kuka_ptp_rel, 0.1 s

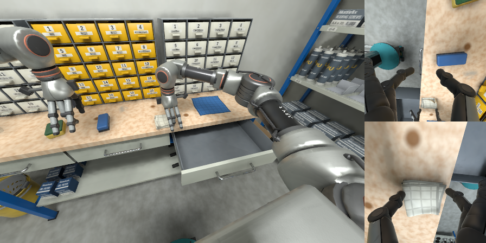R joints 92 27 -87 74 -91 92 43, 628 -142 894, 4 0 -100, -100 -6 -4, 86, tips 0 -53 145, 23 102 129, 0 51 147, -23 103 129. L joints 118 33 -114 72 -66 90 28, 620 224 1014, 0 0 -100, 99 -11 0, 46, tips 0 33 145, 23 -102 129, 0 -31 147, -23 -103 129. Torso joints 572. Base. Camera 129 -29 1309, 70 -26 -66, -35 -94 0

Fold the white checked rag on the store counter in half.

R: PTP_REL {A1 -0.21, A2 0.00, A3 -0.07, A4 -0.01, A5 -0.12, A6 -0.20, A7 -0.01}
R: GRIP(86.5)
L: PTP_REL {A1 -0.02, A2 -0.02, A3 -0.01, A4 -0.06, A5 0.01, A6 0.01, A7 -0.03}
L: GRIP(45.7)
